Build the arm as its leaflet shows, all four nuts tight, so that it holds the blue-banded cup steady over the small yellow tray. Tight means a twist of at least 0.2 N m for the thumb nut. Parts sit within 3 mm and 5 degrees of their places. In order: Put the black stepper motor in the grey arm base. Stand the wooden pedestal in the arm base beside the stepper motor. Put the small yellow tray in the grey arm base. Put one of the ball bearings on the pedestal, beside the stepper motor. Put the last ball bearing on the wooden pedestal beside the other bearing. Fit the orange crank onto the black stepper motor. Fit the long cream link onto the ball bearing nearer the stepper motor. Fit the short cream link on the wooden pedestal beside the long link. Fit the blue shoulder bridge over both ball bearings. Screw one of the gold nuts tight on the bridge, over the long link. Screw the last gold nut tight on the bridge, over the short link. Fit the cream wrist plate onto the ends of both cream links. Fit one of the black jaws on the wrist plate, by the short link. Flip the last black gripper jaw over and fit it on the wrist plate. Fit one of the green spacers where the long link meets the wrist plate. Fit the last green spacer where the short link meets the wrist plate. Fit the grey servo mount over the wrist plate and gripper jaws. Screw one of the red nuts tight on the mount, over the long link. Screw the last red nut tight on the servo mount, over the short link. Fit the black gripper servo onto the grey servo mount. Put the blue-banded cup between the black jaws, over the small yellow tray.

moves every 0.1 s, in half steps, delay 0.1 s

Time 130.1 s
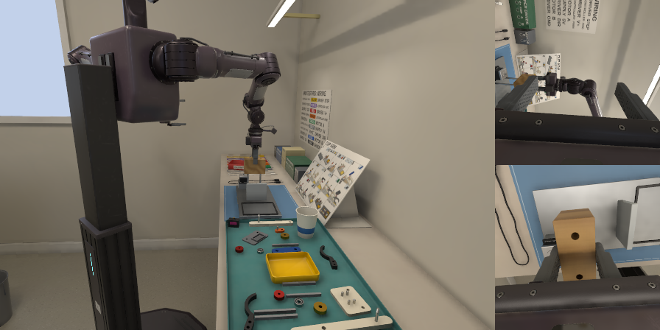C515 R512582568500600499508499400046e518481501 L421528613600500505500400500110e314467578

hold
hold
R499510493
R499526493
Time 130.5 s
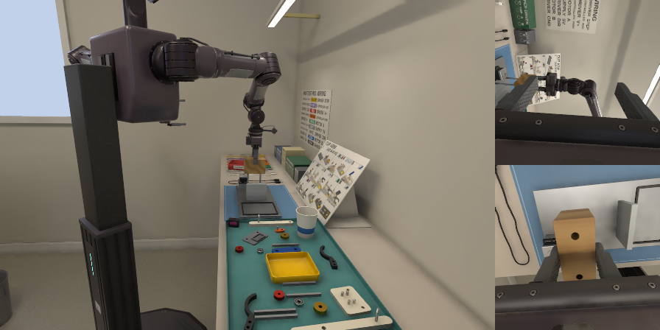C515 R513582568500600500509500400046e518480500 L421528613600500505500400501110e314467578

R499534493
R501536494
R501538494
R499538493
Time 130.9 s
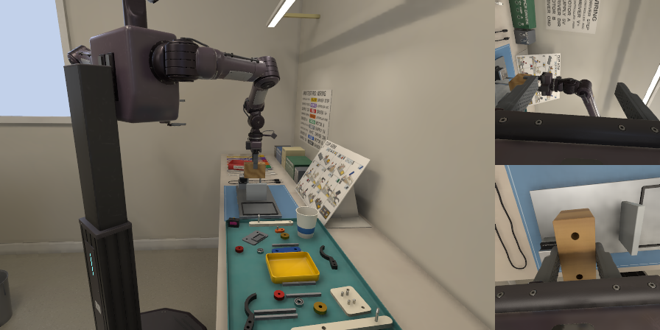C515 R513589568500600500509500400046e517484502 L421528613600500505500400501110e314467578

R499536493
R501536492
R501536492
R501538492
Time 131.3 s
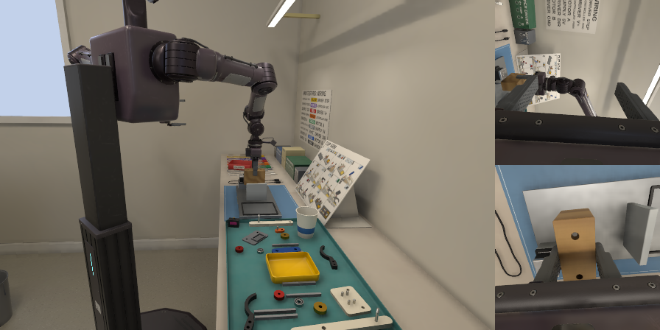C515 R512597568500600500509500400046e515489503 L421528613600500505500400501110e314467578

R501538492
R501534492
R501524492
R501514492
